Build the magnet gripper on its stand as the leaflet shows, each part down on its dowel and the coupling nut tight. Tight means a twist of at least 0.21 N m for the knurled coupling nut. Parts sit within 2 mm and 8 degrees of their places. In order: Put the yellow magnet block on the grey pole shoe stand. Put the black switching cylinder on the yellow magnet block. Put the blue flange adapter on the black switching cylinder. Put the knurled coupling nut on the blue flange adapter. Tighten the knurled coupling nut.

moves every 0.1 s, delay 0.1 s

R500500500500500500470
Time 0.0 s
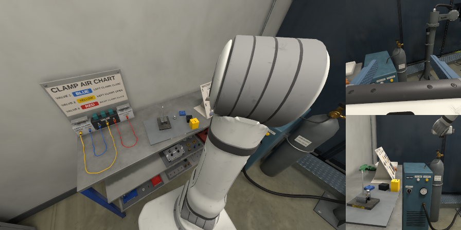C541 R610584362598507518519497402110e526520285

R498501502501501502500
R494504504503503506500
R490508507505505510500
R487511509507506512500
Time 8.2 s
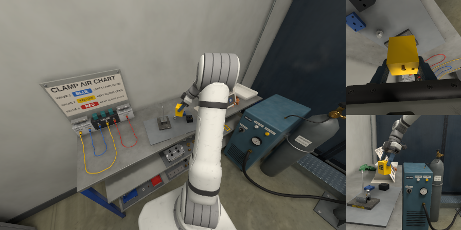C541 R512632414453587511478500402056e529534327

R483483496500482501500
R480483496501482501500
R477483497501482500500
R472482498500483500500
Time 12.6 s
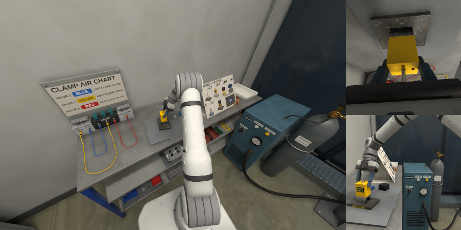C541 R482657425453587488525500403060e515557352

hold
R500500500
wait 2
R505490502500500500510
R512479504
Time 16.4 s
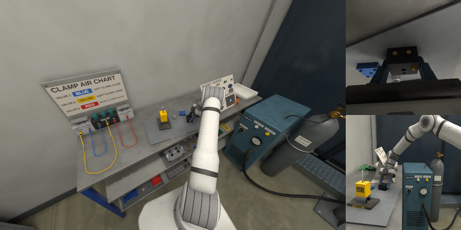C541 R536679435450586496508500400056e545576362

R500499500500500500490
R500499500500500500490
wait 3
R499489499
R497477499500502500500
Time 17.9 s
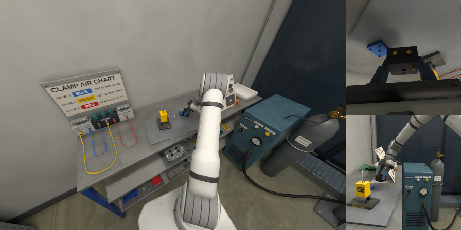C541 R527660435452586517467500405055e539557351

R492489499500518500500
R492490499500518501500
R493491500500518500500
R494491501499519500500
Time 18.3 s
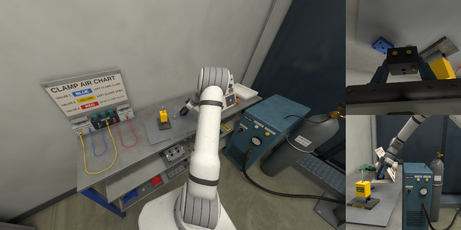C541 R524656434458586530442500418055e535549345

R493490500500519500500
R494490499500518500500
R493490499500518500500
R493491501500519500500
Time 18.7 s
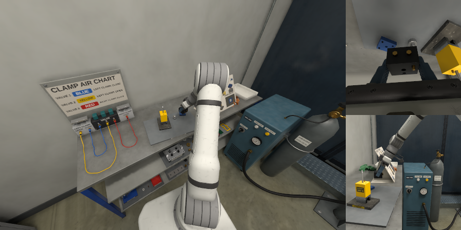C541 R521652434468586539422500438055e530544340

R493493500500519500500
R494492499500518500500
R494492499500518500500
R495492499500519500500
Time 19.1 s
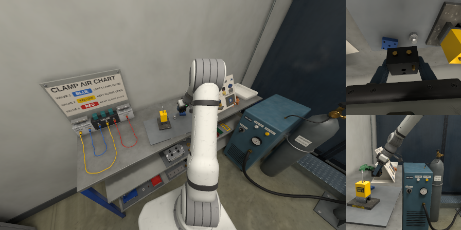C541 R518649434480586547408500462055e525540335

R494493499500519500500
R494492499500519500500
R493493498500519501500
R493493497500519501500
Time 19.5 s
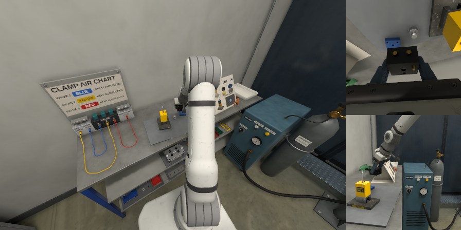C541 R515646434494586550401500489055e521538332

R494493498500519500500
R494492498500519500500
R494492498500519500500
R494493497500519500500
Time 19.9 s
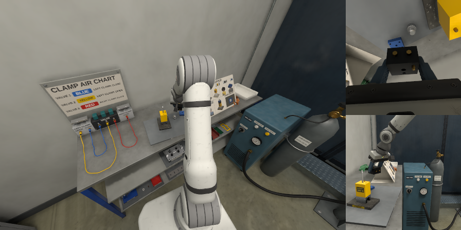C541 R512643432508586550401499517055e516537330

R494493498500519500500
R494494498500519500500
R494493498500519500500
R492492497500519500500
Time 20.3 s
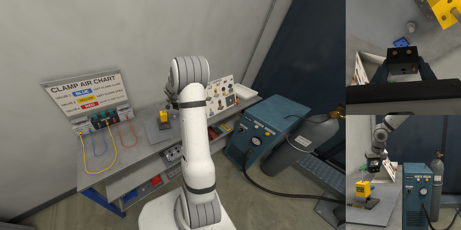C541 R509641432522586545410500543055e511537330

R491493496500519500500
R491494496500519500500
R491493497500518500500
R491492497500518500500
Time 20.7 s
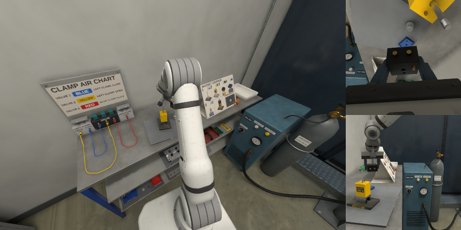C541 R505638430534586537426500567055e507539332

R490492496500519500500
R489492495500519500500
R487491495500518500500
R485490495500518500500
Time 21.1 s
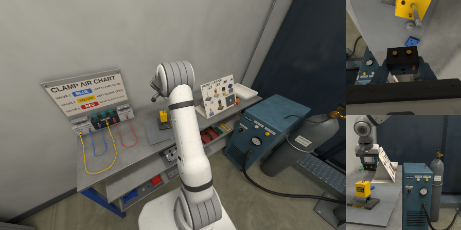C541 R501635429543586527447500585055e502542334

R482489494500518500500
R480488493500517500500
R479488493500512500500
R481489495500507500500
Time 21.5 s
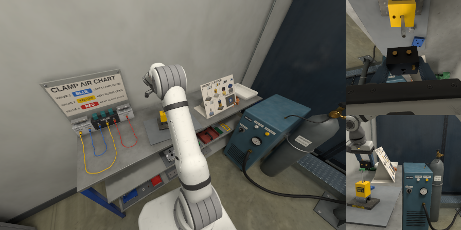C541 R492630426548587515471500596055e497545337

R489494497500504500500
R496497499
R500499500
hold
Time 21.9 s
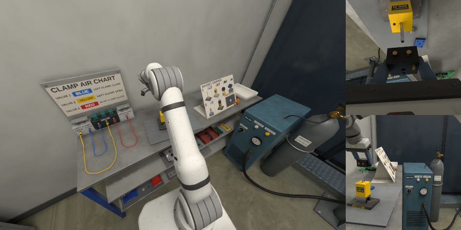C541 R488628425549587512476500597055e495547338

R499499500
R493500499500500499500
R487502498
R487506499
R491509499
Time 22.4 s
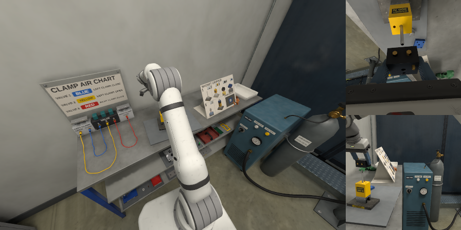C541 R485629425549586512476500597055e493548338

R496508499
R499505499
R499503500
R498502500
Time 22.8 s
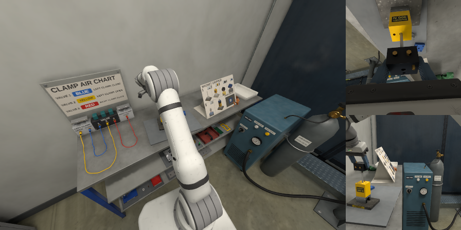C541 R483632425549586513475500597055e492549339

R498501499
R500501498500500500500
R502501499
R502501501
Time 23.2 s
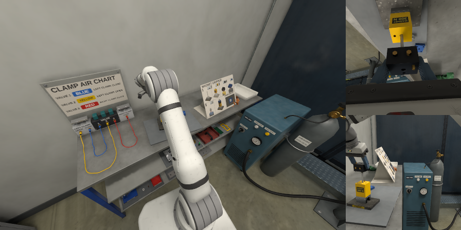C541 R482633424549586512476500597055e491549339

R501500501
hold
R501499500
hold
R501501500
R501508500
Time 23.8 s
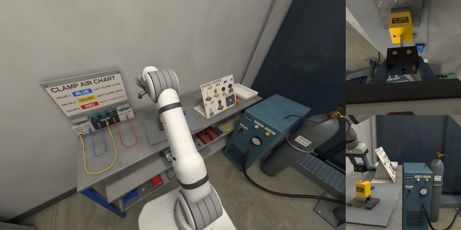C541 R483633425549586512476500597055e491550340

R500518500
R501527499
R502530499
R502525499
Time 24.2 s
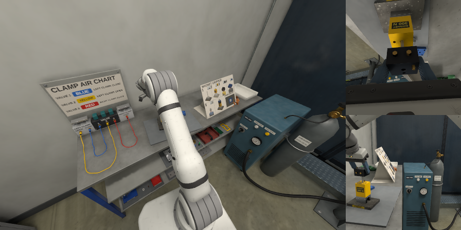C541 R483640425549586512476500597055e490552341

R501517500
R502509500
R502505500500500500514
hold
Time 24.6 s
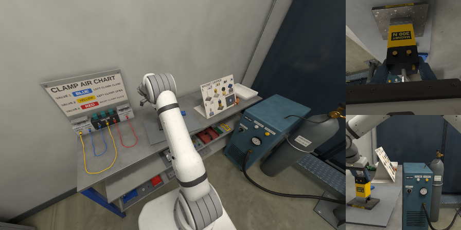C541 R483649424549586512476500597055e490554343

hold
hold
R499499499
hold
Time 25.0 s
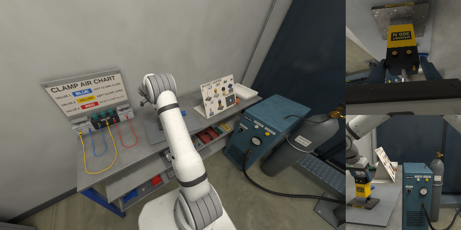C541 R483649425549586512476500597069e490555344

hold
hold
R501487499500500500510
R503475499500499500500
R511472503500495500500
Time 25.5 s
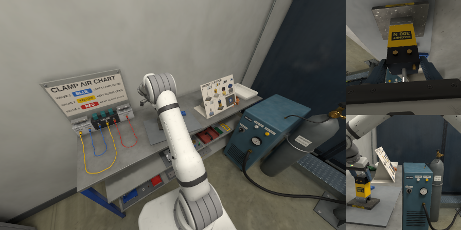C541 R483647424549586512476500597069e490554343

R519477507500489500500
R523489511500484500500
R523499512500482501500
R520506511499482501500
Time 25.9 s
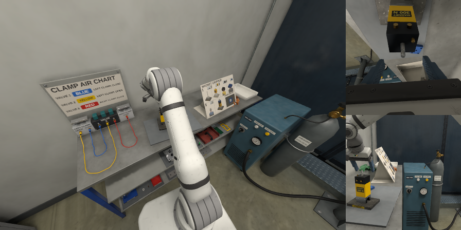C541 R490638427547586519461500592079e495547339

R518508510500481500500
R516509509500481500500
R516508508500481501500
R515507509500482501500
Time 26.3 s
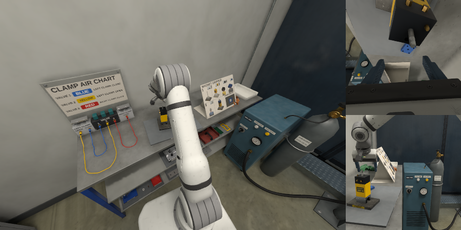C541 R499641431539587531437501578079e501544338

R514507508500482501500
R514508507499481500500
R514509507499481500500
R513510507500482501500
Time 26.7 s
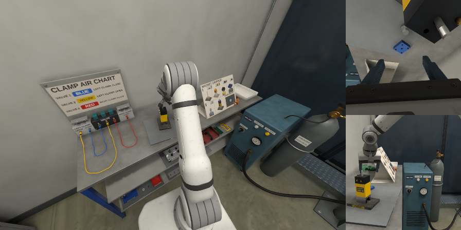C541 R505645435528587540418501557079e507543337

R513510506500482501500
R513510506499481500500
R514511507499481500500
R514512509500481500500
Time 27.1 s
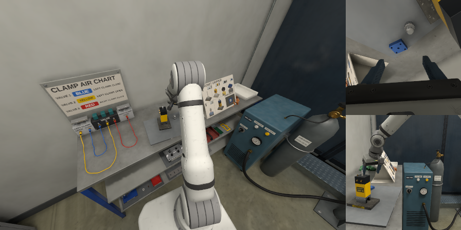C541 R511649438516588545405500533079e512543338

R515513510500481500500
R517516510499482500500
R519518511499483500500
R517519510500488500500
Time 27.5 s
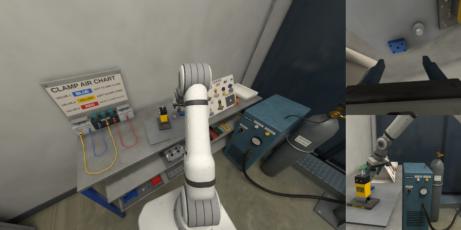C541 R518655442503588547400500506079e519546342

R513517509500493500500
R506511505
hold
hold
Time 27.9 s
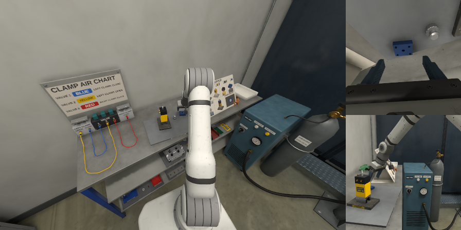C541 R524662446497589546400500493079e523551347

hold
R500506503
R500514506
R500520510
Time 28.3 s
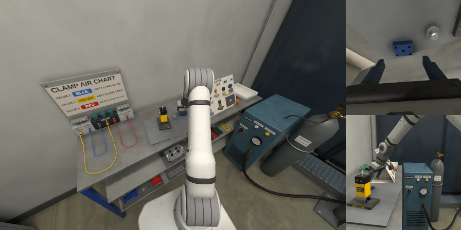C541 R523663446497588546400500493079e523552348

R500523513
R500524513
R500523513
R499519511501500501500
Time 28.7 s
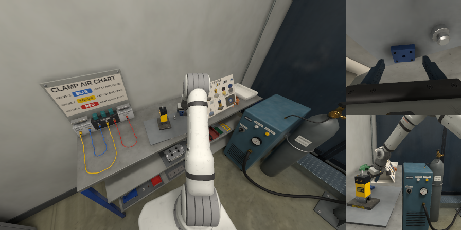C541 R524673451497589546400500493079e523559355

R499514508501500501460
R500508504501499500460
R500504502500500500460
R500501501500500500460
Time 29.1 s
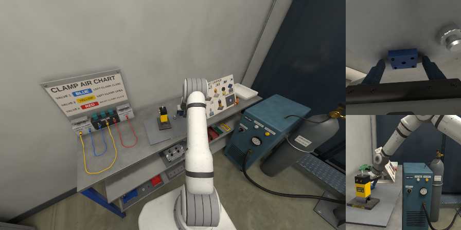C541 R523679455496588547400500493073e523565359

R500500500500500500460
R500500500500500500460
R500500500500500500490
R500500500500500500490
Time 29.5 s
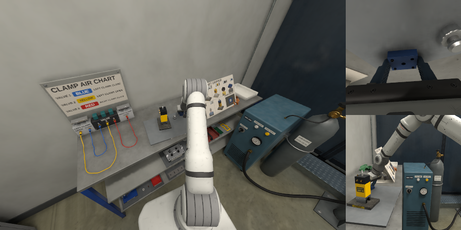C541 R523680455496588547400500493055e523566359

R500500500500500500490
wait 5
R500501500
hold
hold
R498489499
R496477498500501500500
R492466495500506500500
R488463492500512500500
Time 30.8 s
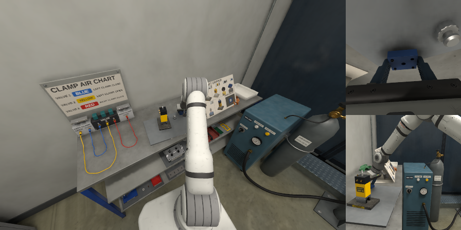C541 R522675455497588547400500494055e523563357

R486465491500516500500
R486471490500518500500
R489477490500519500500
R490480491500519500500
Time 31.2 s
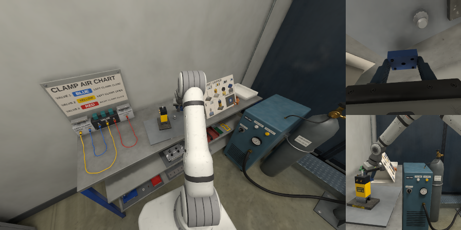C541 R517661451507588547401500515055e517554350

R491481491500519500500
R491482490500519500500
R490483489500519500500
R489484489500519500500
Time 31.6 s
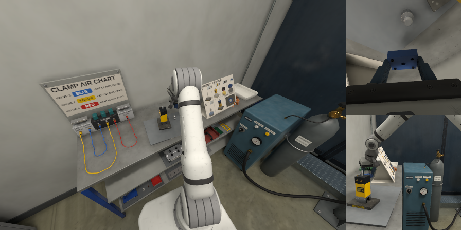C541 R512653447520588543409500542055e512550346

R490485490500519500500
R490486490500519500500
R489486490500519500500
R487487489500519500500
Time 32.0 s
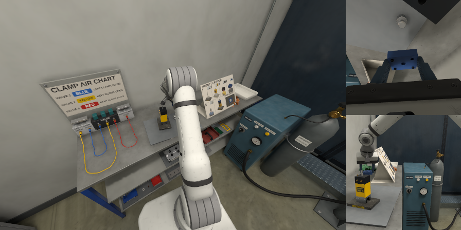C541 R508647442531588536425500566055e507548343

R486486489500519500500
R485486488500519500500
R484485487500518500500
R483483485500518500500
